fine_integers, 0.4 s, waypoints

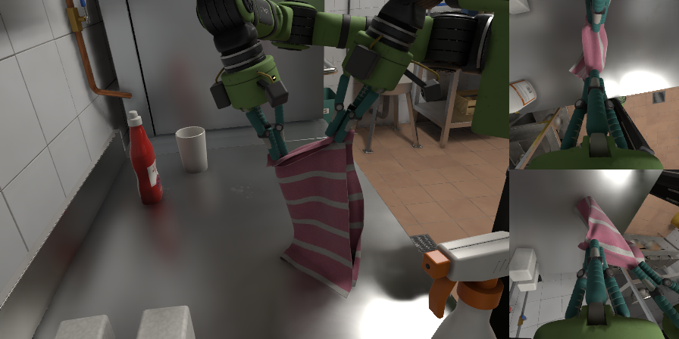R 447 -348 217, -15 23 -96, -99 -7 14, 5. L 396 -267 247, 23 -36 -90, -49 -85 21, 6. Camera 888 3 476, -65 -60 -46, -65 76 -7
44733,-34771,21657,-22139,20956,4172,504,39648,-26679,24708,27203,-6620,4569,614

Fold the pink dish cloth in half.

45340,-34874,21996,-22092,21091,3912,409,39784,-26257,25908,27381,-6673,4299,561
